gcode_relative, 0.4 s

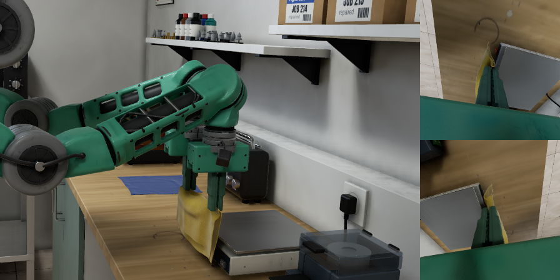R 415 -146 124, 0 0 -100, -100 0 0, 2. L 416 14 122, 0 1 -100, 100 -1 0, 2. Base. Camera 3 -1151 460, 36 92 -17, 93 -35 6

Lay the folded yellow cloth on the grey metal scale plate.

T1 G91 G1 X65.5 Y-1.1 Z-8.5 A0.0 B0.0 C0.0 S0.0
T2 G91 G1 X63.9 Y-0.7 Z-8.5 A0.0 B0.0 C0.0 S0.1
